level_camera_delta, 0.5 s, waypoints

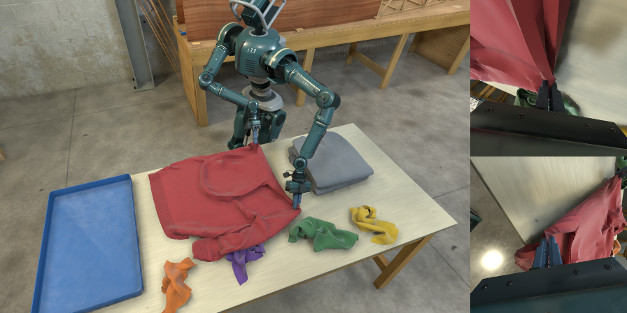R 119 1081 1225, 7 77 -63, 15 -63 -76, 4. L 289 1101 789, -6 82 -57, 94 25 25, 4. Base. Camera 1938, 0 70 71, 100 0 0

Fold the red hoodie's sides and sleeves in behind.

R500500500500500500496 L503500500500499499497 B500500500
